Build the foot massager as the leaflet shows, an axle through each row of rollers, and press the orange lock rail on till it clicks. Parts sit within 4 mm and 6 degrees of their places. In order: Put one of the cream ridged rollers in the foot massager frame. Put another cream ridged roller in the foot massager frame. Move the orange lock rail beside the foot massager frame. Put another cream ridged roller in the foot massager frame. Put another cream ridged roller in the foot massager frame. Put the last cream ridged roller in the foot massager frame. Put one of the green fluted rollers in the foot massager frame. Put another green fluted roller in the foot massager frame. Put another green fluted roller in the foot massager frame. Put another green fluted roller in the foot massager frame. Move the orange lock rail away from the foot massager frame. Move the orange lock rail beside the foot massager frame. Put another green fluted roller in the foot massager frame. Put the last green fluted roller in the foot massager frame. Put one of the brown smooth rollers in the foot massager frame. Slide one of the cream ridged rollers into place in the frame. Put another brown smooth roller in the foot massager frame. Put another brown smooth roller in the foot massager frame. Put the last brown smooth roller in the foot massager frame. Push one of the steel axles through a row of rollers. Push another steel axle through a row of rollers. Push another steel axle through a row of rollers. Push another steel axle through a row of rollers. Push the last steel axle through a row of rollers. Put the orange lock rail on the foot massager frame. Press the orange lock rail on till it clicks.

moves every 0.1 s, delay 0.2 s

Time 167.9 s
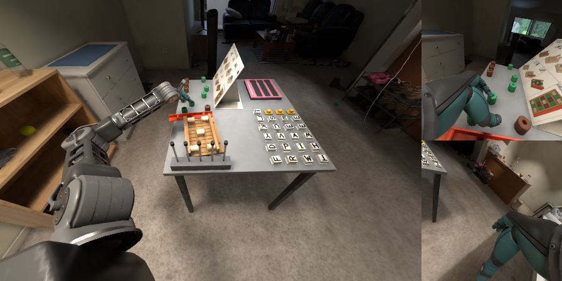C549 R601599178500600500590500544096t515488623i521606624m504606625r487607622e528541092 L472616434560573534549500413029t515483624i515423626m507457574r490460566e393596331 E563549

L494521524504497494500
L501521515
L505520508501499499500
L506518506
L505515504
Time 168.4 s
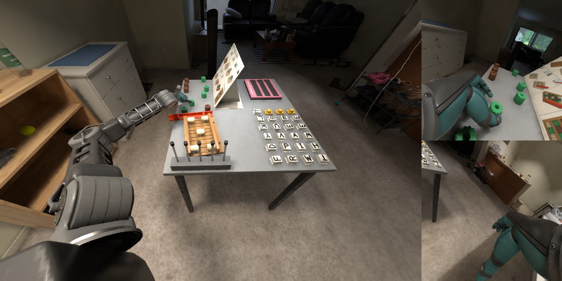C549 R601599178500600500590500544096t515488623i521606624m504606625r487607622e528541092 L468626448566562542554500416029t515483624i515423626m507457574r490460566e396597333 E563549

L505511503
hold
L501502501
hold
hold
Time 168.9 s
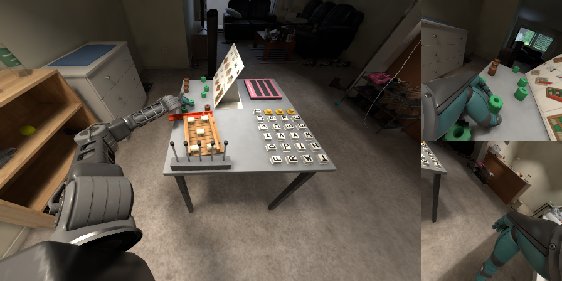C549 R601599178500600500590500544096t515488623i521606624m504606625r487607622e528541092 L470633450566561543554500416029t515483624i515423626m507457574r490460566e399597335 E563549

Lt500495500i500505500
hold
Lt500495500i500505500
Lt500496500i500505500
Lt500496500i500505500
Lt500496500i500506500
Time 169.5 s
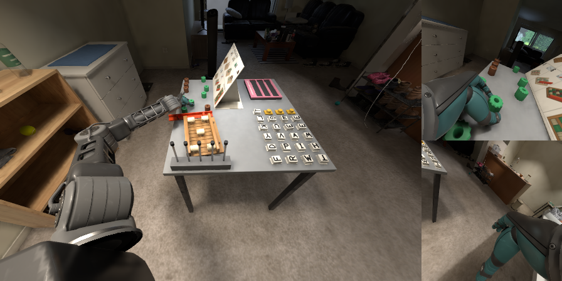C549 R601599178500600500590500544096t515488623i521606624m504606625r487607622e528541092 L470633451566561543554500416020t515478625i515429626m507457574r490460566e399597335 E563549

Lt500497499i500504499
Lt501492498i501508498m500500498r500500498
Lt501486496i502513496m500500497r500500497
Lt501485497i502514497m500500497
Lt501485497m500500497r500500497
Li501514497m500500497r500500497
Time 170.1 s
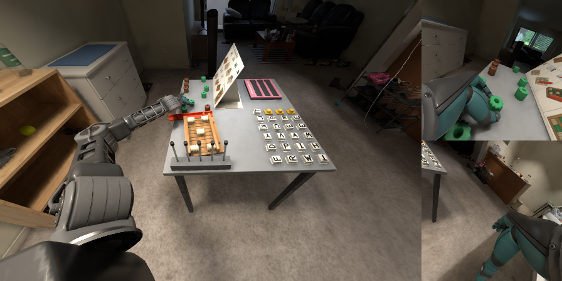C549 R601599178500600500590500544096t515488623i521606624m504606625r487607622e528541092 L470633450566562543554500416017t515476624i516431625m507457572r490460564e399597335 E563549

Lm500500497
Lm500500497r500500497
hold
L500499499i502515496m500500497r500499497
L500493499
L501484498m500500497r500499498e498501498
